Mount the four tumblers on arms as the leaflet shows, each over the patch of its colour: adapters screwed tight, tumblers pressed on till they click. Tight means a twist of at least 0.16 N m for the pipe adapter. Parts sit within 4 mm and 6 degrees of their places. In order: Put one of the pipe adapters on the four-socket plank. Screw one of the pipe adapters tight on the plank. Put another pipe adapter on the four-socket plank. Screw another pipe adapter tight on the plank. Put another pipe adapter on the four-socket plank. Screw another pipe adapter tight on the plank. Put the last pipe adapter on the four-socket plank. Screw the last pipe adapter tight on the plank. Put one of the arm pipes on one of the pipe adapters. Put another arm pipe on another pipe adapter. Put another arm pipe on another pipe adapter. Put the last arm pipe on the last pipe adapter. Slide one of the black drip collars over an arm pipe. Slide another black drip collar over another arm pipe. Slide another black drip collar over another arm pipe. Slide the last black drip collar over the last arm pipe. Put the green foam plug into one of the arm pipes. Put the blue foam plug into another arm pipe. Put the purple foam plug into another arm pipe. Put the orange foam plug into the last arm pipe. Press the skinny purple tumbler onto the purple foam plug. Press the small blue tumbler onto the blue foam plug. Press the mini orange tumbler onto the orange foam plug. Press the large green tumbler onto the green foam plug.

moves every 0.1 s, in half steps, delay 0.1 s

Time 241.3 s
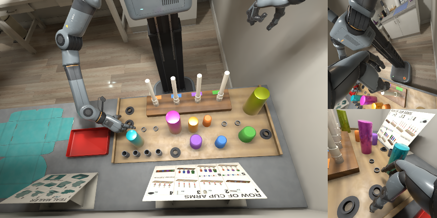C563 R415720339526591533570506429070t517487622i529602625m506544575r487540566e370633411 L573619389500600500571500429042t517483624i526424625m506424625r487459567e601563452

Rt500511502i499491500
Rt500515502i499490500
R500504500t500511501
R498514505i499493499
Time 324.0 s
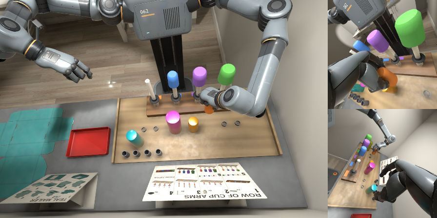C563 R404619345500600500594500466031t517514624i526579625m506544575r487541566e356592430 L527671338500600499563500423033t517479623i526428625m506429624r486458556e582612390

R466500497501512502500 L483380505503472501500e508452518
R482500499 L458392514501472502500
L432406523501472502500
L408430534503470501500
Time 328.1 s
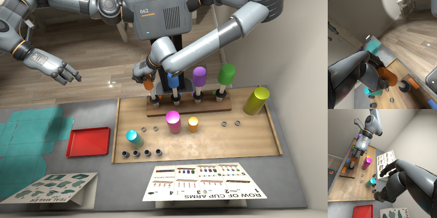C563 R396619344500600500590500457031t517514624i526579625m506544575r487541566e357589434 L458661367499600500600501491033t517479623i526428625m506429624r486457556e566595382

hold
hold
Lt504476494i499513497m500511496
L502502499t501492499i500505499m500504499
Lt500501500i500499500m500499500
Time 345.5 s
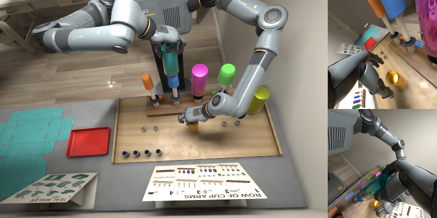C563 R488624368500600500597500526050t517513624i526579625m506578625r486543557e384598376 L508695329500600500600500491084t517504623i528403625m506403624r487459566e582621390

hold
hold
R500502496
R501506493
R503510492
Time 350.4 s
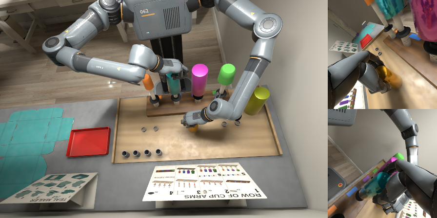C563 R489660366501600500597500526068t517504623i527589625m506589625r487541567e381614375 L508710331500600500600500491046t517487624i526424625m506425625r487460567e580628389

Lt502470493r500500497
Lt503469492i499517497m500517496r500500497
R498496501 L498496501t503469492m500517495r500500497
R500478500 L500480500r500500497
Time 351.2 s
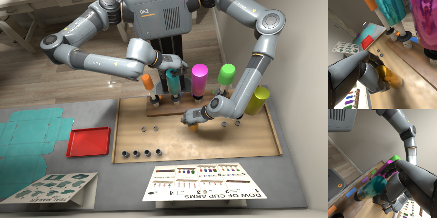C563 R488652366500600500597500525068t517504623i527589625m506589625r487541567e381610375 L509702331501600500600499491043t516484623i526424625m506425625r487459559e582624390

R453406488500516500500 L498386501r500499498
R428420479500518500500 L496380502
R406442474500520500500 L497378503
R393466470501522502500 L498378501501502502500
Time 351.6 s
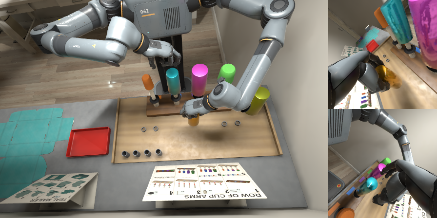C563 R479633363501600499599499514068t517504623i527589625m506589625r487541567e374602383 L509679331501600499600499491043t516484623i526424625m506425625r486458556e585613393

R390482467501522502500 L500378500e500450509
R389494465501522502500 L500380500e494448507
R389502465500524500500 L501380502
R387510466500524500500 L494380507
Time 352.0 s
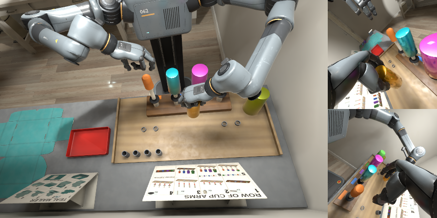C563 R456628356500600499600500498068t517504623i527589625m506589625r487541567e362600401 L508653331500600499600500491043t516484623i526424625m506425625r486458556e585602395

R392520468501524502500 L482386514
R399540468501524502500 L462396528
R408558470500524500500 L442412543
R429582477500522500500 L424436555
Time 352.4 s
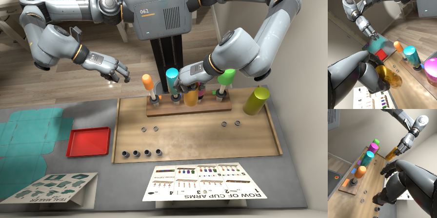C563 R433632349500600500598500480068t517504623i527589625m506589625r487541567e356596419 L505629334500600499600500491043t516484623i526424625m506425625r486458556e582593395

R452598484501522502500 L412456564
R474600491501518502500 L407476567
R491594495498516501500 L404488570501500502500
R500582500498512501500 L404496570e468474486
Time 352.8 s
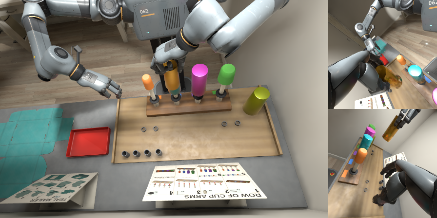C563 R421651346500600500594500465068t517504623i527589625m506589625r487541567e355595426 L487618347501600499600499491043t516484623i526424625m506425625r486458556e578587394

R501566502500510500500 L406500569e463472486
R501548502500506500500 L412506564501500502500
R500532500500504500500 L423516558
R500516500 L445532539
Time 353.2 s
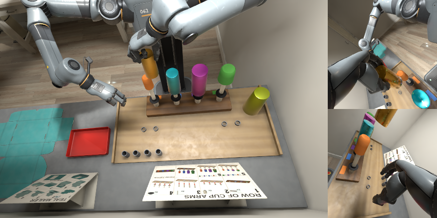C563 R421666346500600500591500458068t517504623i527589625m506589625r487541567e355597425 L467618362500600500600500491043t516484623i526424625m506425625r486458556e570582391

L468544523t504468492
L489540509
L499530503
L502518499
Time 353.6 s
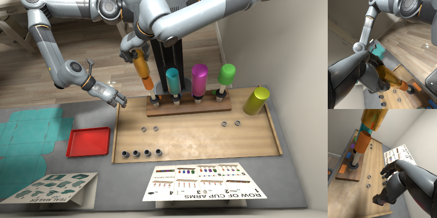C563 R421668346500600500590500457068t517504623i527589625m506589625r487541567e355597425 L458626368500600500600500491043t517484623i526424625m506425625r486458556e566582388

R500500500
hold
hold
L500510500499500498500
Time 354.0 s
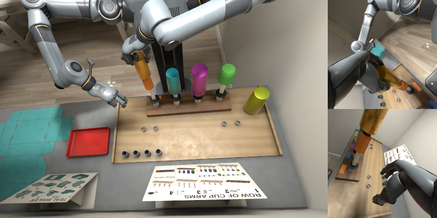C563 R421668346500600500591500458068t517504623i527589625m506589625r487541567e355597425 L458629367500600500600500491043t517484623i526424625m506425625r486458556e566583387

L498522501499500494500
L498528501
L499528498
L500536500
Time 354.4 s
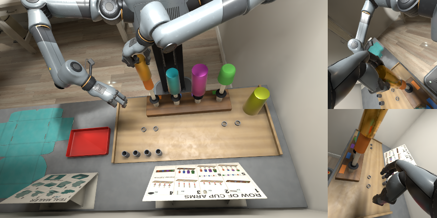C563 R421668346500600500591500458068t517504623i527589625m506589625r487541567e355597425 L458633368502600500600498491043t517484623i526424625m506425625r486458556e565583386

L500546500
L502560499
L502570499
L500570500
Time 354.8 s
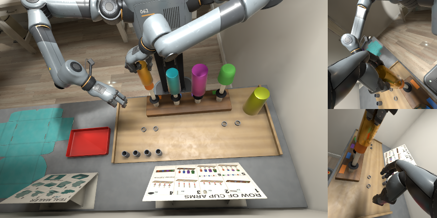C563 R421668346500600500591500458068t517504623i527589625m506589625r487541567e355597425 L458643367503600500600497491043t517484623i526424625m506425625r486458556e565587385

L500564500
L500554500
L500540500
L500526500
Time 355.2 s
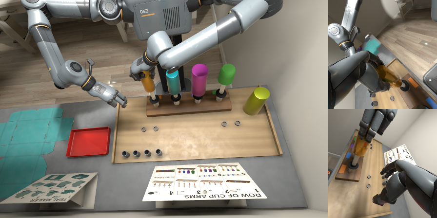C563 R421668346500600500591500458068t517504623i527589625m506589625r487541567e355597425 L458657367502600500600498491043t517484623i526424625m506425625r486458556e564592382

L500516500
L503514501
hold
hold
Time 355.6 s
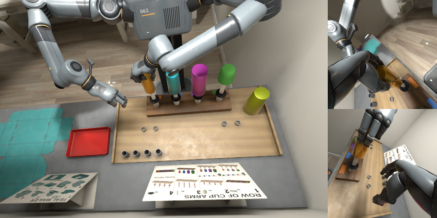C563 R421668346500600500591500458068t517504623i527589625m506589625r487541567e355597425 L458659368502600499600498491043t517484623i526424625m506425624r486458556e564593382

hold
L502508499t502483497i499508499m500508498
L502504499t500499500i500501500m500501500
L502504499t500501500i500499500m500499500
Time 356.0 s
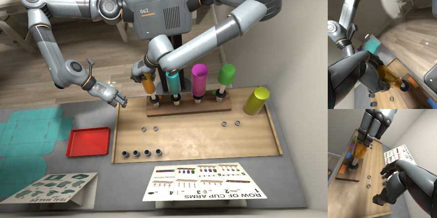C563 R421668346500600500591500458068t517504623i527589625m506589625r487541567e355597425 L458659367502600500600498491043t517484623i526424625m506425624r486458556e564593382

Lt500501500i500498500m500498500
Lt500501500i500498500m500498500
L501498502t500502500i500497500m500498500
L501482502t500508500i501492500m500492500r500501504
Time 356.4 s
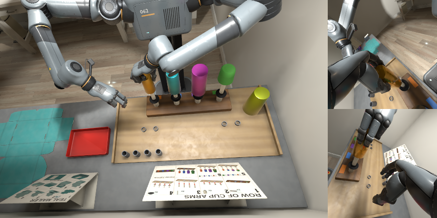C563 R421668346500600500591500458068t517504623i527589625m506589625r487541567e355597425 L458660367502600500600498491048t516487623i526421625m506422624r486458556e564593382

L500460500t500511500i501487500m500487500r500502506
L499432498500504500500t500514500i501485500m500484500r500502507
L507416495500508500500t500512500i501489500m500486500r500501506
L543430483500512500500i501493500r500500504
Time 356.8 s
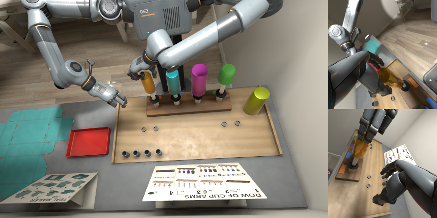C563 R421668346500600500591500458068t517504623i527589625m506589625r487541567e355597425 L458651367502600500599498490073t516498624i528408625m506409625r487460562e565590383

L585456470500516500500
L613480464500520500500r500500501
L623494466502522499500r500500501
L623502472502524499500
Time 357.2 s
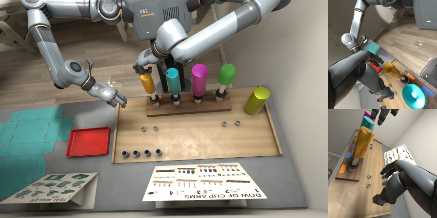C563 R421668346500600500591500457068t517504623i527589625m506589625r487541567e355597425 L473641362502600499598498478088t516506624i528401625m506401625r487460566e575592389

L622502480500524500500
L624502485499526498500
L626502489501526497500e540506548
L627502491501526497500e533502545
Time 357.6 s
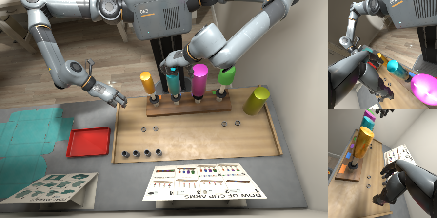C563 R421668346500600500591500458068t517504623i527589625m506589625r487541567e355597425 L499640357501600498592499461088t516506624i528401625m506401625r487460567e587597399

L628504492501528497500e529504542
L627504495501528497500e526508539
L627506495502528499500e519502533
L625510496501528497500e516506528
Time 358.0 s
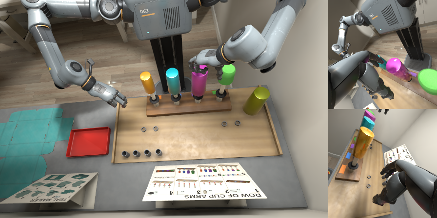C563 R421668346500600500591500458068t517504623i527589625m506589625r487541567e355597425 L526641356500600498583499444088t516506624i528401625m506401625r487460567e594598409

L625514496501528497500e511504521
L625524496501526497500
L623532497501526497500
L618546496501526497500
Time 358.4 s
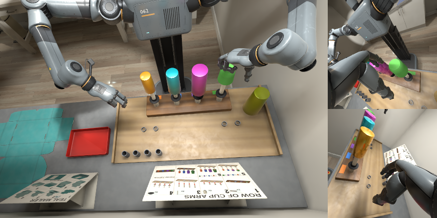C563 R421668346500600500591500458068t517504623i527589625m506589625r487541567e355597425 L552643355499600499570500428088t516506624i528401625m506401625r487460567e597599415

L612558497501526497500
L600572500501524497500
L590586502501522497500
L573592503501520497500
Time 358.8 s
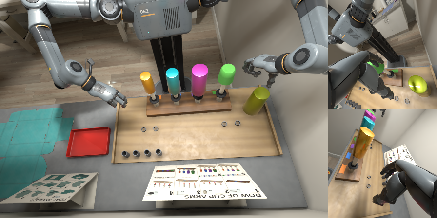C563 R421668346500600500591500458068t517504623i527589625m506589625r487541567e355597425 L576655355499600499555500417088t516506624i528401625m506401625r487460567e598602416

L558590503500518496500
L540582502500514496500
L527568501499510498500
L516550502
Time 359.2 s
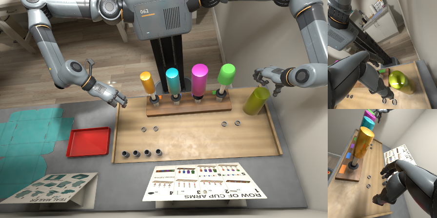C563 R421668346500600500591500458068t517504623i527589625m506589625r487541567e355597425 L588673355500600500544500410088t516506624i528401625m506401625r487460567e599608414

L507534501
L503518501499502498500
hold
L498500501500500500500
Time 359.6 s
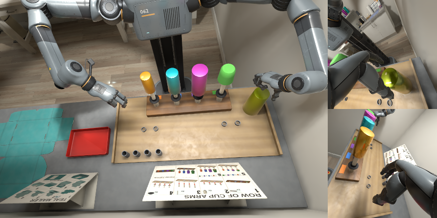C563 R421668346500600500591500457068t517504623i527589625m506589625r487541567e355597425 L591681355500600500542500409088t516506624i528401625m506401625r487460567e598611413

hold
L501502502
L498518505
L496538511e500502500
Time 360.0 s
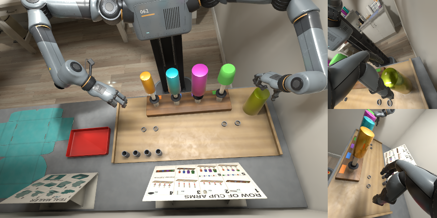C563 R421668346500600500591500458068t517504623i527589625m506589625r487541567e355597425 L591682356500600500542500409088t516506624i528401625m506401625r487460567e599611413

L497552508
L499556503
L500548500
L500534500
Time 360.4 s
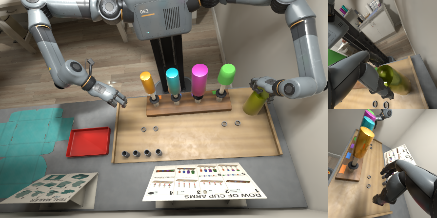C563 R421668346500600500591500458068t517504623i527589625m506589625r487541567e355597425 L590693357500600500542500409088t516506624i528401625m506401625r487460567e598613412

L500516500
hold
hold
L498500501t501497500i500502500m500503500
L497502499t501492500i499508500m500508500
